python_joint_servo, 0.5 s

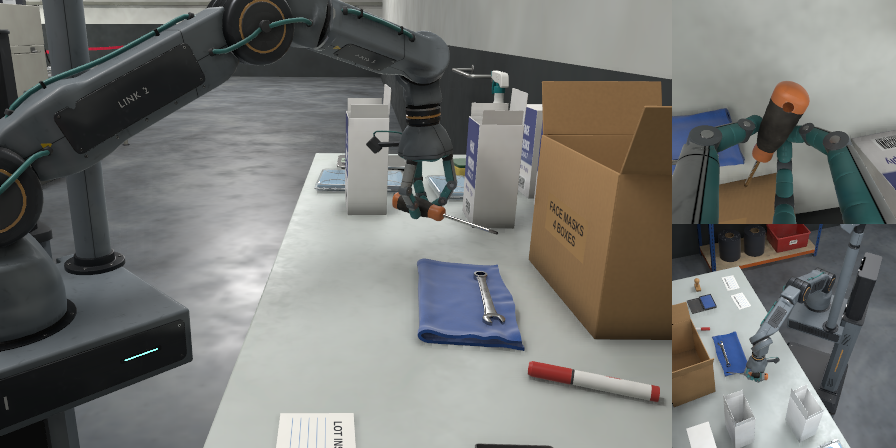R joints -79 56 50 -24 80 -35, 192 671 83, 5 9 -99, -5 99 9, 21, tips 0 -35 147, 9 6 143, -8 5 143. Torso joints 537. Camera 850 -160 380, -70 65 -30, 68 74 0
arm.servo_j([-1.386, 0.982, 0.879, -0.428, 1.396, -0.618])
arm.gripper.move(0.021)
arm.move_thumb(0.000, -0.035, 0.147)
arm.move_index(0.009, 0.006, 0.143)
arm.move_middle(-0.008, 0.005, 0.143)
torso.move(0.537)

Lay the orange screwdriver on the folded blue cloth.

arm.servo_j([-1.276, 0.920, 1.018, -0.437, 1.374, -0.302])
arm.gripper.move(0.005)
arm.move_thumb(0.000, -0.014, 0.139)
arm.move_index(0.010, -0.005, 0.141)
arm.move_middle(-0.006, -0.007, 0.138)
